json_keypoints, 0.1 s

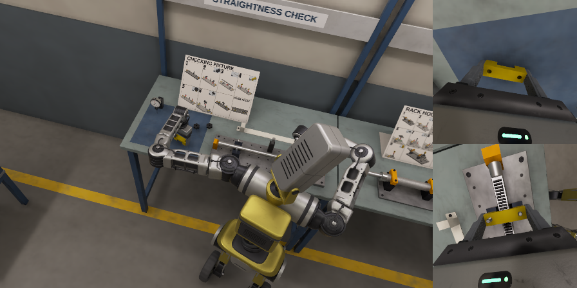R 417 -29 79, 10 -33 -94, -95 -30 0, 80. L 224 585 14, 0 0 -100, 5 100 0, 80. Base. Camera -634 -30 1348, 56 26 -79, 52 -85 8
{"right": {"points": [404.6, 10.3, 191.3, 464.4, -14.3, 78.6, 369.2, -43.9, 78.5]}, "left": {"points": [224.2, 585.3, 134.0, 226.4, 635.0, 14.0, 221.5, 535.6, 14.1]}, "base": [0.0, 0.0, 0.000]}

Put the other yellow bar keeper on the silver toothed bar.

{"right": {"points": [404.6, 10.3, 190.4, 474.0, -11.3, 77.7, 359.7, -46.8, 77.7]}, "left": {"points": [224.3, 585.3, 134.1, 226.2, 629.9, 14.1, 221.9, 540.7, 14.1]}, "base": [-0.1, 0.0, 0.000]}
